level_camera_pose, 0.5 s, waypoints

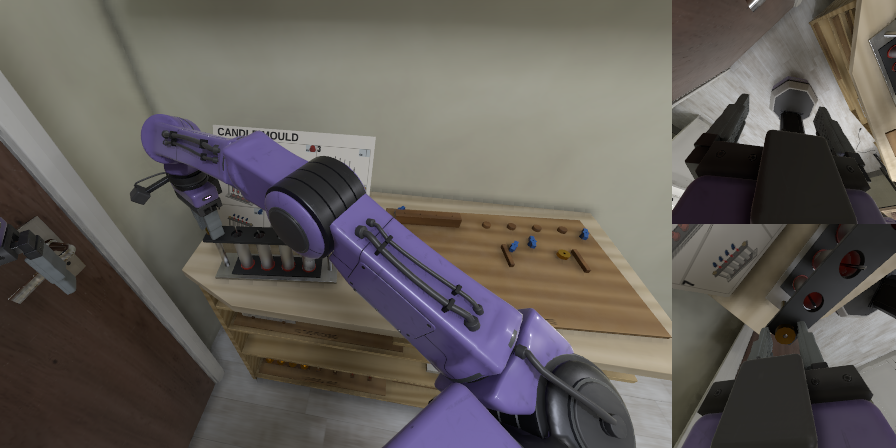R -280 436 450, 0 100 0, 75 -1 -66, 38. L -412 320 195, 0 100 0, 83 0 56, 94. Base. Head -34 43. Camera 1426, 0 69 73, 100 0 0
R430609362500600500575499434038 L397580299500600500583500556094 B500500500 E500500

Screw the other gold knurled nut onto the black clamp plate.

R442598363500600500582500443042
